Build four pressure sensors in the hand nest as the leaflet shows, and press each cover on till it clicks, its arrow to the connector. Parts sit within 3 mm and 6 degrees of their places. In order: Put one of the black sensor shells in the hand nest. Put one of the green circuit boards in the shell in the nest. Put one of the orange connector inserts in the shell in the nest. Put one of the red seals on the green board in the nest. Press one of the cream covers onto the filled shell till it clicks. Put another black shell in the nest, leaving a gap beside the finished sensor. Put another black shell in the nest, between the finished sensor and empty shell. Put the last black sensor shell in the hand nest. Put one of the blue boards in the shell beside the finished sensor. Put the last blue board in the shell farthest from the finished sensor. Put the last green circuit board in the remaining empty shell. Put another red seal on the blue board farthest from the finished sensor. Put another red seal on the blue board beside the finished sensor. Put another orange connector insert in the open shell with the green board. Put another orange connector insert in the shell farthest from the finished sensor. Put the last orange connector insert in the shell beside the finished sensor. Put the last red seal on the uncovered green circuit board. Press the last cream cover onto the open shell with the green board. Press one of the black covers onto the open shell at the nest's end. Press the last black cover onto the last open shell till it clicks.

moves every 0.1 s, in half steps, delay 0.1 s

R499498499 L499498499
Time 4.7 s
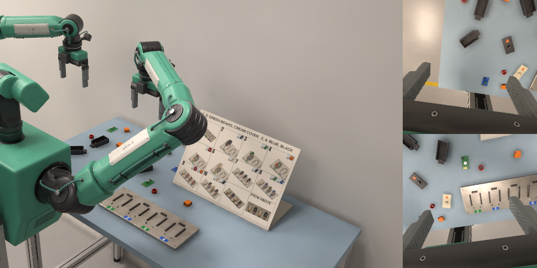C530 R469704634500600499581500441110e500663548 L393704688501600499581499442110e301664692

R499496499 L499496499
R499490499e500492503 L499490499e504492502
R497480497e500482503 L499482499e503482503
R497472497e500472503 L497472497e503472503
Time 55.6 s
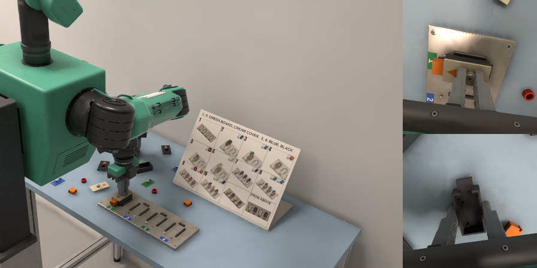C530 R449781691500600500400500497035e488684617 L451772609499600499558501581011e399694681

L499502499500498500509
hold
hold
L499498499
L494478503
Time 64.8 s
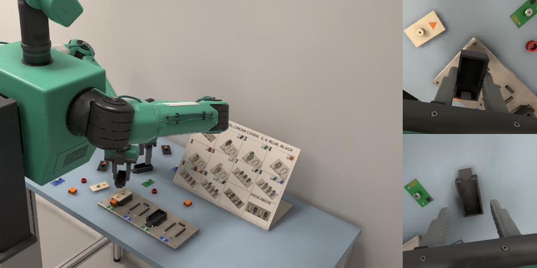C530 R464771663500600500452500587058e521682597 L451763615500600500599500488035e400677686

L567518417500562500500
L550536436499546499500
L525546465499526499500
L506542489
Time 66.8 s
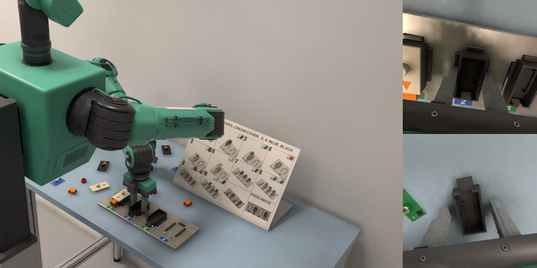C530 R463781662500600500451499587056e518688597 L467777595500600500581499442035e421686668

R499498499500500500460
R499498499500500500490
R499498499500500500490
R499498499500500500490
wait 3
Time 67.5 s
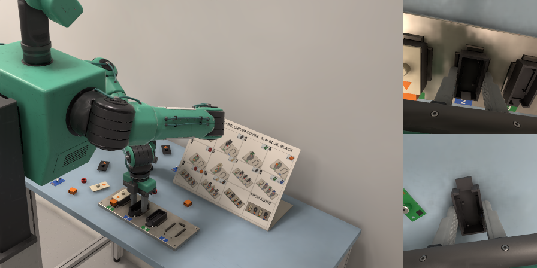C530 R463781662499600500451499587035e518688597 L467777595500600500581500442035e421686668

hold
hold
hold
R496498498
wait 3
L497500500500500500510
L497500500500500500508
hold
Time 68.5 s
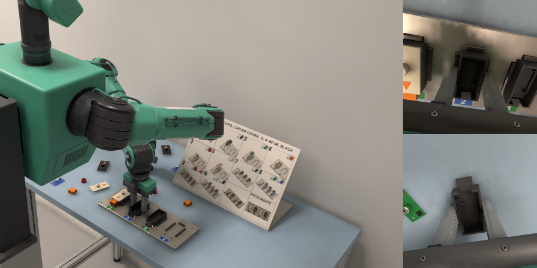C530 R463781662499600500451499587035e518688597 L467777595500600500581500442040e421686668

hold
L499484499
L496460498
R499482499 L476444509500488500500
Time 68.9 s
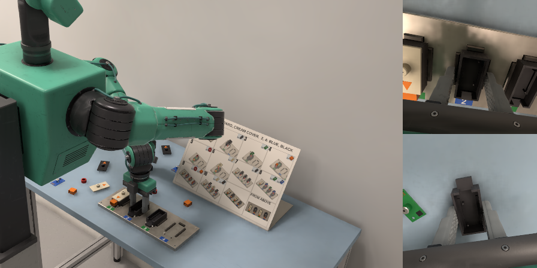C530 R463781662499600500451499587035e518688597 L467775595500600499581500442043e421684668

R500456497 L441444525500468500500
R505432485499498499500 L411460540500452500500
R514414459499494499500 L394482548500442500500
R525424427500490500500e561446453 L386496551500436500491
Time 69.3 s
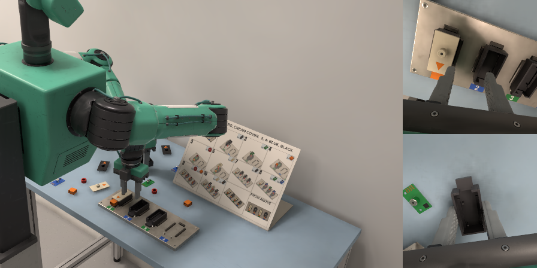C530 R463773661500600500450500587035e521684596 L456765600500600499591499460043e413680677

R538456398500486500500 L383500551500434500500
R546484380497484500500 L387498549500436500500
R548496377497484500500 L388500551501436501500
R549500374499484501500e559484402 L384500552501436501500
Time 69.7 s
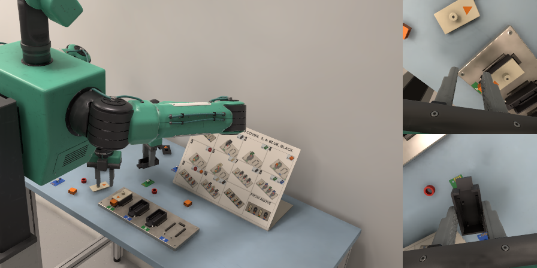C530 R472763639500600500441500581035e538675577 L429765613501600499599499512034e382684692

R546502377500484500500e553482400 L384500552501436501500
R547500375499484499500e547486392 L387498549499438501500
R549500374499484499500e543484382 L388500551500438500500
R547502375499484499500e533482383 L401502544501444501500
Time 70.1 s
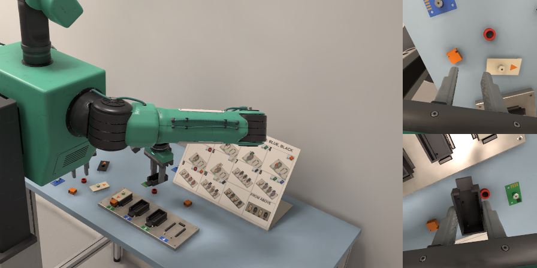C530 R481763616500600500433500574035e547672560 L408765623501600500586500551034e357685697

R547502375497484500500e527480375 L414506537501452501500
R548502377499484501500e518480365 L436514528500464500500
R548504382500484500500e508480360 L460524516500478500500
R542516394499486499500e496498371 L481522507501490501500
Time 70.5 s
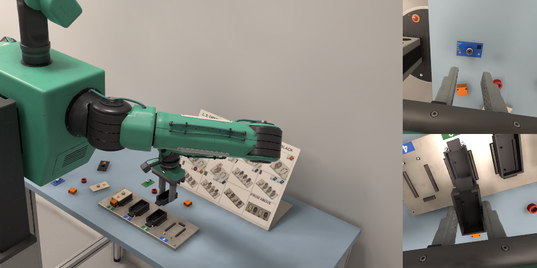C530 R491763590499600500425500566035e553668533 L390767632501600500563500578034e328683695

R533534416499490499500e490514396 L493512501
R521544447499494499500e490522440 L499504501500500500500
R509546475e496520482
R500534494
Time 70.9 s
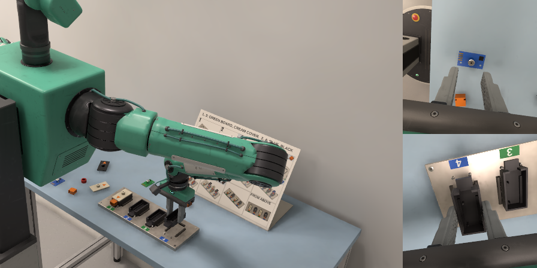C530 R498769572500600499420500560035e551669510 L388770633500600500559500581034e325683693

L499498499
R497502500
hold
hold
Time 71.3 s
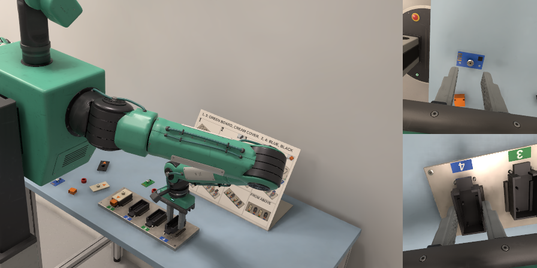C530 R498774572500600499420500560035e551671511 L388770633500600500559500581034e325683693

R499502499501498501500 L497520500500498500500
R496508498 L494540503
R496512498 L494546503
R499510499 L497540500e511516497
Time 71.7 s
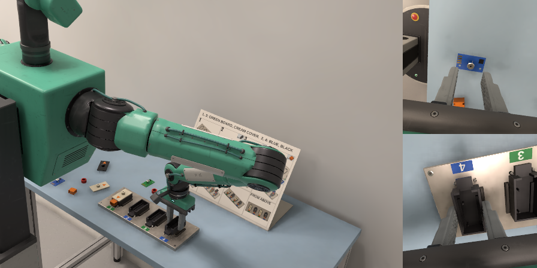C530 R498775571499600500419499559035e551672511 L387774633500600500558500581034e324686693

R499510499 L499528499
R499510499 L499518499
R499506499 L499508499
R499502499
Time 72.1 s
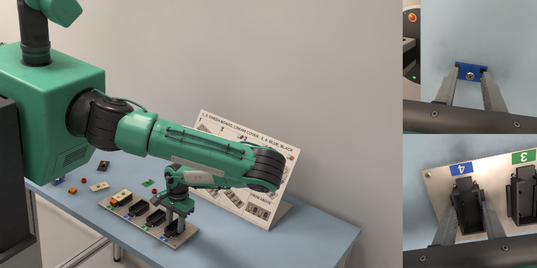C530 R498777571499600500419500559035e551673512 L387781633500600500558500581034e326688692

hold
hold
L500498500500500500466
hold
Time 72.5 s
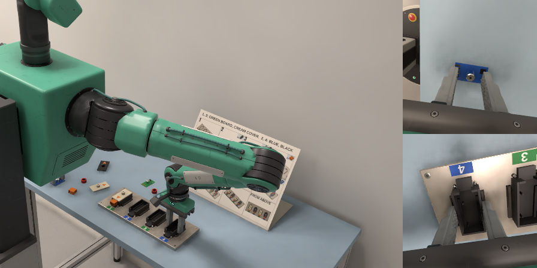C530 R498777571499600500419499559035e551673512 L387781633500600500559500581034e326689692

hold
hold
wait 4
R499502499501500499510
R499502499501500499508
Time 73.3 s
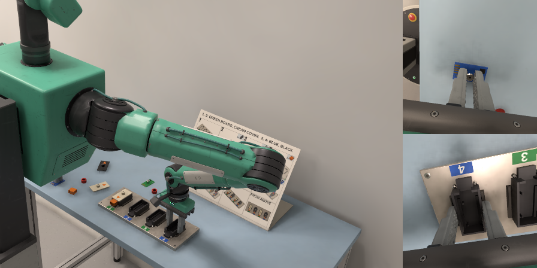C530 R498777571499600500419499559035e551673512 L387781633500600500559500581010e326688692

hold
hold
R497482500500498500500
R497456503
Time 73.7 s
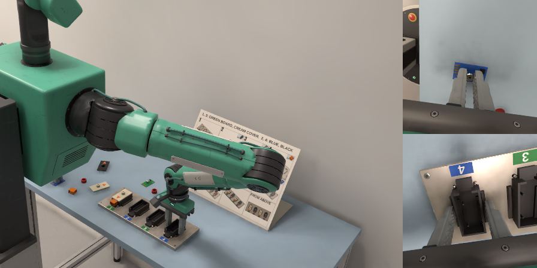C530 R498778571499600500419500559043e551674512 L387781633500600500559500581010e326688692

R489440524499490501500 L499484499
R477440563496474501500e512478577 L500458497
R465456597496460501500e512484629 L516434491
R460474618494452503500e502490656 L541420483499500499500
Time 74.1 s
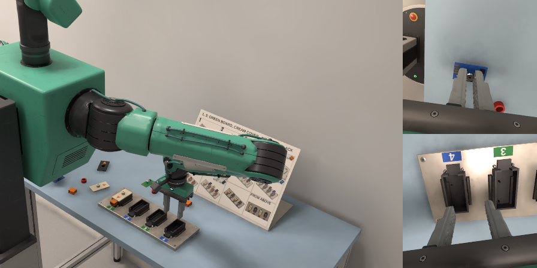C530 R495766580499600498412500548043e552670517 L388775633500600500558500581010e325687693

R459488625493450501491e489496662 L574430468497500497500
R459492622494450500500e476496655 L599460453497500497500
R459494622496448501500e465494646 L615486444496500496500
R459492622494448503500 L622496439497500494500
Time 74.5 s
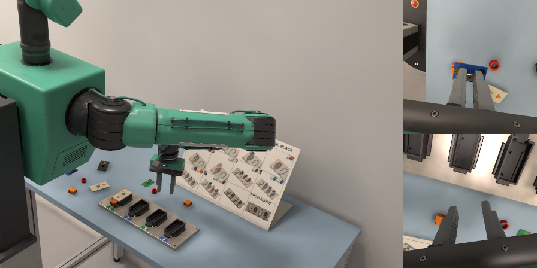C530 R487764607499600493401500512034e550668550 L405763625502600498559500581010e342686696

R464492622494448500500 L619498442496500493500e635530477
R468492627496446498500 L620498441496500493500
R483494627496444498500 L620500444496500493500
R497496630494442497500 L622500442496502493500
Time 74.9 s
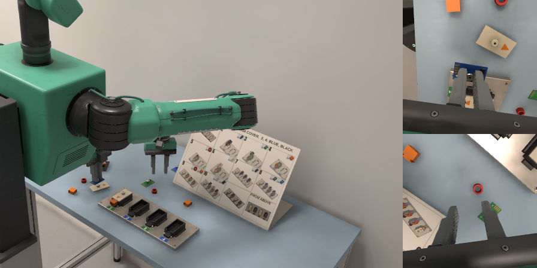C530 R480763634503599489404500474034e539667578 L431763613506600495558500581010e372693692

R524500624494442497500 L623498444496502493500
R552506610496444496500 L619500445497500494500e599510450
R570514591496450496500 L607506450497500494500
R572520570499460496500 L592512457497500494500
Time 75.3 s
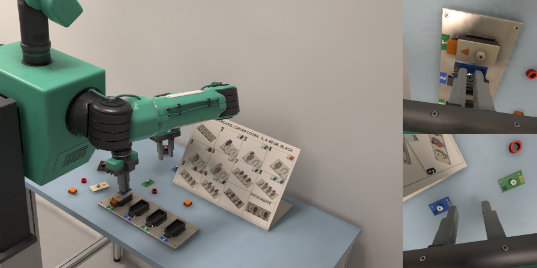C530 R489764661511598486425499434034e525669596 L459764600509599492559501581010e400698679

R557526548500472497500 L563524471
R535532528500482497500 L530534485
R517530512 L507532496
L499516501499500499500
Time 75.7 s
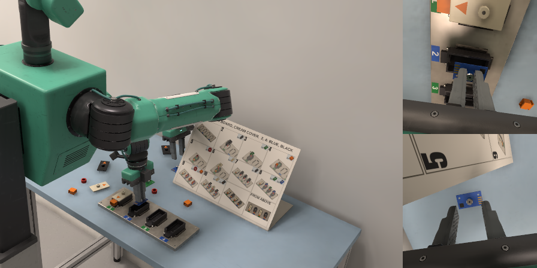C530 R497770669514598487436499423034e522672599 L468769596511599492559501581010e405701673

R501502499501500499500
L497500500
hold
hold
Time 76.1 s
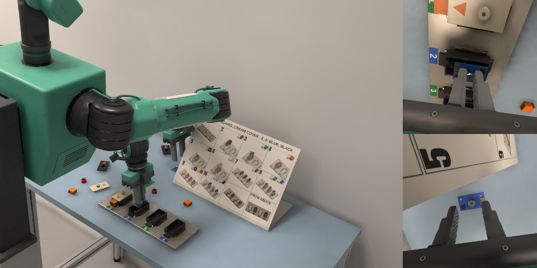C530 R497771669514598487436499423034e521674599 L468770596511599491559501581010e405702673

R496518498 L497502497
R494536497501498499500 L497506497501498499500
R494542497 L496508498
R499534499 L496508501
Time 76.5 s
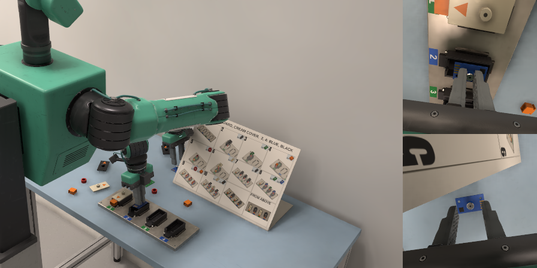C530 R497776669515598488437500423034e520676599 L468771596512599491558500581010e405703673

R499526499 L496508501501500501500
R497516497 L499508501504500504500
R499506499500500500500 L500508500510500513500
L501508499514500517500
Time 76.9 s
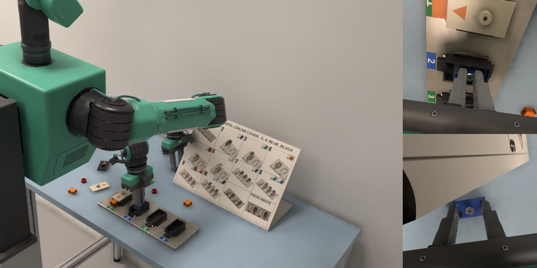C530 R497781669515598488437500423034e518680600 L467773597509599494558500581010e405703672

L500510497511500514500
L500510497507500507500
L497506497
L496504498500500500500
